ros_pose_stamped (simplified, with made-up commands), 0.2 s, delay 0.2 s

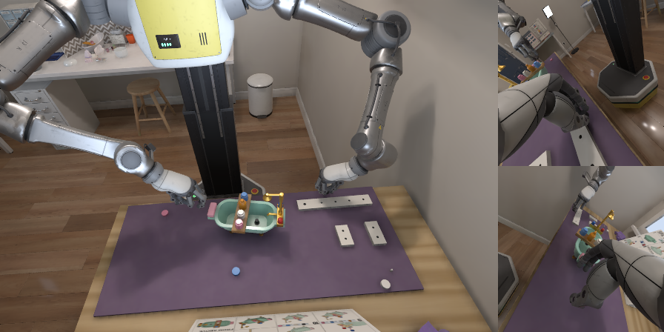R 445 -35 121, -1 0 -100, 20 98 0, 57, tips 13 14 134, 26 87 136, 7 87 135, -11 44 71. L 387 441 46, -1 -3 -100, 17 98 -3, 7, tips 16 -37 135, 26 -60 135, 6 -60 135, -11 -45 63. Base. Camera 947 163 780, -69 1 -72, 6 100 -5
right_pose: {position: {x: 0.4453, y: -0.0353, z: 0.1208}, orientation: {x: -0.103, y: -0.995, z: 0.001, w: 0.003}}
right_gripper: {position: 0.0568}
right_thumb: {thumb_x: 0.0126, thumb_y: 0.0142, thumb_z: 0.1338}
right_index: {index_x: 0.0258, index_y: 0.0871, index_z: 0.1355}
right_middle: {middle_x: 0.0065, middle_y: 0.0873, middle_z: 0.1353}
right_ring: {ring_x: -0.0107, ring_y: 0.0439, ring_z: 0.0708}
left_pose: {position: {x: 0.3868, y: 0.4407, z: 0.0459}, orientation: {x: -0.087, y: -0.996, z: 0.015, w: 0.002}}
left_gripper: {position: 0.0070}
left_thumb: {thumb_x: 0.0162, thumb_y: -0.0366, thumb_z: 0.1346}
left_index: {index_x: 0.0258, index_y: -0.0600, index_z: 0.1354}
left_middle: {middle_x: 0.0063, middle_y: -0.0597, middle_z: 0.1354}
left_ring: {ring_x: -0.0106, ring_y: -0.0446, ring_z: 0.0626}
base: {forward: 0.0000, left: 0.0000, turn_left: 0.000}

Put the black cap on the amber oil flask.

right_pose: {position: {x: 0.4453, y: -0.0354, z: 0.1208}, orientation: {x: -0.103, y: -0.995, z: 0.001, w: 0.003}}
right_thumb: {thumb_x: 0.0125, thumb_y: 0.0143, thumb_z: 0.1338}
right_index: {index_x: 0.0258, index_y: 0.0873, index_z: 0.1355}
right_ring: {ring_x: -0.0107, ring_y: 0.0437, ring_z: 0.0702}
left_pose: {position: {x: 0.3960, y: 0.4089, z: 0.1098}, orientation: {x: -0.071, y: -0.997, z: 0.014, w: 0.002}}
left_gripper: {position: 0.0000}
left_thumb: {thumb_x: 0.0163, thumb_y: -0.0479, thumb_z: 0.1315}
left_index: {index_x: 0.0248, index_y: -0.0553, index_z: 0.1337}
left_middle: {middle_x: 0.0061, middle_y: -0.0538, middle_z: 0.1326}
left_ring: {ring_x: -0.0116, ring_y: -0.0460, ring_z: 0.0604}
base: {forward: 0.0001, left: 0.0000, turn_left: 0.000}
